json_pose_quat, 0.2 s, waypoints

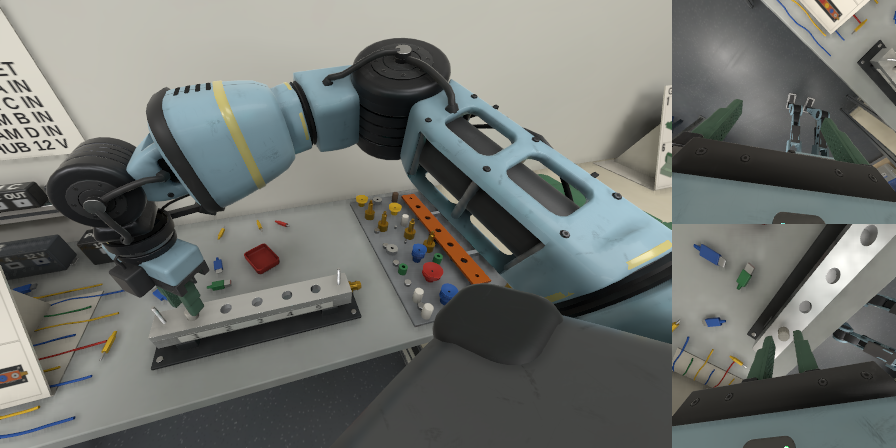R 508 -24 99, 0 0 -100, -89 -46 0, 27. L 400 290 291, 0 0 -100, 0 -100 0, 110. Base. Head -40 40. Camera 190 -54 441, 59 -49 -64, -64 -77 0
{"right": {"position": [0.508, -0.024, 0.099], "rotation": [0.001, -0.854, 0.521, 0.001], "gripper": 0.027}, "left": {"position": [0.400, 0.290, 0.291], "rotation": [0.000, 1.000, 0.001, 0.000], "gripper": 0.110}, "base": [0.000, 0.000, 0.000], "head": [-0.696, 0.698]}

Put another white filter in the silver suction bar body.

{"right": {"position": [0.507, -0.051, 0.133], "rotation": [0.000, -0.853, 0.521, 0.001]}, "left": {"position": [0.399, 0.290, 0.291]}}
